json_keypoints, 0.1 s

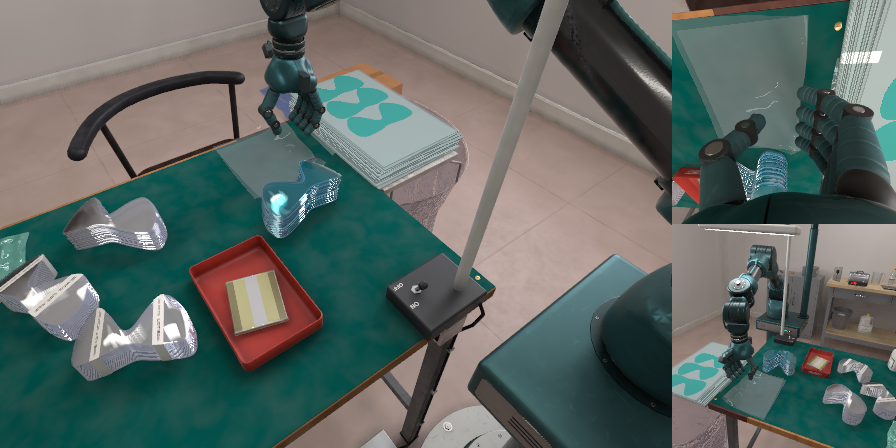R 732 128 73, 0 7 -100, -5 -100 -7, 35, tips 0 -31 144, 35 22 145, 12 22 145, -12 21 144, -35 21 144. Camera 52 489 559, 57 -40 -72, -58 -82 -1
{"arm": {"points": [731.9, 119.0, 192.5, 733.5, 155.0, 74.8, 730.6, 100.5, 70.8], "thumb": [0.0, -31.5, 144.1], "index": [34.5, 21.7, 144.8], "middle": [11.5, 21.6, 144.8], "ring": [-11.5, 21.4, 144.4], "little": [-34.5, 21.5, 144.4]}}

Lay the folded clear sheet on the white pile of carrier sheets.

{"arm": {"points": [731.9, 119.2, 192.4, 733.8, 158.8, 75.0, 730.5, 97.1, 70.5], "thumb": [0.0, -31.5, 144.4], "index": [34.5, 29.6, 146.5], "middle": [11.5, 29.5, 146.4], "ring": [-11.5, 28.6, 146.4], "little": [-34.5, 28.7, 146.4]}}
